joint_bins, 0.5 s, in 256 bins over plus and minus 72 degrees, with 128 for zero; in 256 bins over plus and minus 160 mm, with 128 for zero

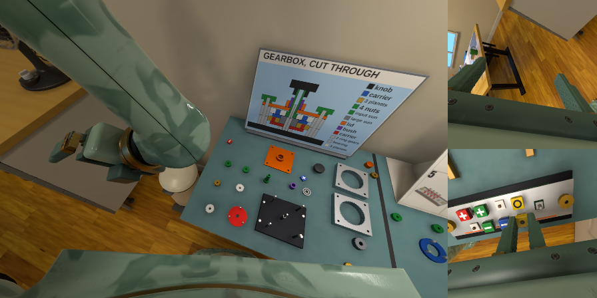R joints 87 121 -122 66 -79 64 -66, 16 -756 822, 2 0 -100, -31 -95 0, 17. L joints 152 -1 -134 138 156 -105 139, 290 242 1047, 3 85 -53, 20 -52 -83, 110. Torso joints 288. Base. Camera 157 3 1312, 56 3 -83, 5 -100 0

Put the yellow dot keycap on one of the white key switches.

130 128 125 128 129 126 128 0 128 128 128 128 128 128 128 255 128 128 128 128
